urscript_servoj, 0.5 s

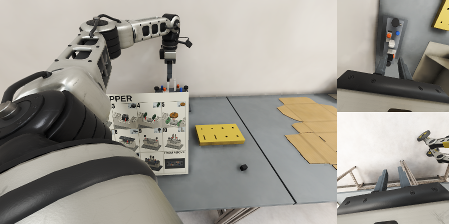R joints 106 67 -100 84 -84 96 -44, 460 -421 232, 0 0 -100, -88 48 0, 28. L joints 106 64 -108 56 -83 91 134, 473 548 210, -1 1 -100, -60 -80 0, 30. Torso joints 472. Base. Head 52 41. Camera 92 66 503, 46 59 -66, 79 -61 0
servoj([1.8520, 1.1665, -1.7402, 1.4741, -1.4687, 1.6717, -0.7661]) # right
rq_move(190) # right
servoj([1.8542, 1.1196, -1.8899, 0.9814, -1.4430, 1.5908, 2.3417]) # left
rq_move(187) # left
set_torso([0.472])
set_base([0.000, 0.000, 0.0000])
set_head([0.9103, 0.7219])

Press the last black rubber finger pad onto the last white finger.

servoj([1.8511, 1.1667, -1.7404, 1.4736, -1.4687, 1.6706, -0.7668]) # right
servoj([1.8220, 1.1373, -1.8837, 1.4247, -1.4580, 1.5116, 2.4421]) # left
rq_move(168) # left
set_base([0.000, 0.000, -0.0002])
set_head([0.9080, 0.7219])
